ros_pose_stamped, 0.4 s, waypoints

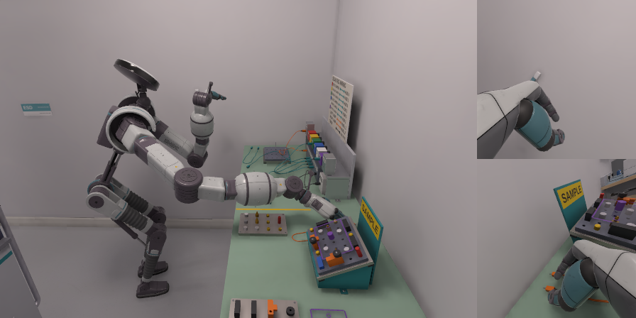R 939 -777 57, 80 5 -59, 2 -100 -5, 13, tips 22 34 153, 23 81 155, 8 54 93. L 622 148 433, 87 39 -31, 37 -92 -11, 9, tips 21 -37 153, 23 -79 155, 9 -54 93. Base. Camera 262 -1656 786, 23 89 -40, 96 -26 -4
right_pose: {position: {x: 0.9388, y: -0.7769, z: 0.0572}, orientation: {x: -0.893, y: 0.001, z: -0.450, w: 0.026}}
right_gripper: {position: 0.0130}
right_thumb: {thumb_x: 0.0216, thumb_y: 0.0344, thumb_z: 0.1533}
right_index: {index_x: 0.0233, index_y: 0.0814, index_z: 0.1547}
right_middle: {middle_x: 0.0085, middle_y: 0.0543, middle_z: 0.0929}
left_pose: {position: {x: 0.6222, y: 0.1478, z: 0.4328}, orientation: {x: -0.800, y: -0.123, z: -0.566, w: 0.157}}
left_gripper: {position: 0.0087}
left_thumb: {thumb_x: 0.0214, thumb_y: -0.0372, thumb_z: 0.1533}
left_index: {index_x: 0.0232, index_y: -0.0788, index_z: 0.1550}
left_middle: {middle_x: 0.0090, middle_y: -0.0539, middle_z: 0.0927}
base: {forward: 0.0000, left: 0.0000, turn_left: 0.000}

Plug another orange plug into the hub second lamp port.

right_pose: {position: {x: 0.9712, y: -0.7887, z: 0.0271}, orientation: {x: -0.891, y: 0.048, z: -0.452, w: -0.002}}
right_gripper: {position: 0.0131}
right_thumb: {thumb_x: 0.0217, thumb_y: 0.0344, thumb_z: 0.1533}
right_index: {index_x: 0.0232, index_y: 0.0815, index_z: 0.1547}
left_pose: {position: {x: 0.6216, y: 0.1480, z: 0.4331}, orientation: {x: -0.800, y: -0.123, z: -0.566, w: 0.156}}
left_gripper: {position: 0.0086}
left_thumb: {thumb_x: 0.0213, thumb_y: -0.0374, thumb_z: 0.1532}
left_index: {index_x: 0.0231, index_y: -0.0785, index_z: 0.1551}
left_middle: {middle_x: 0.0089, middle_y: -0.0539, middle_z: 0.0928}
base: {forward: -0.0001, left: -0.0001, turn_left: 0.000}
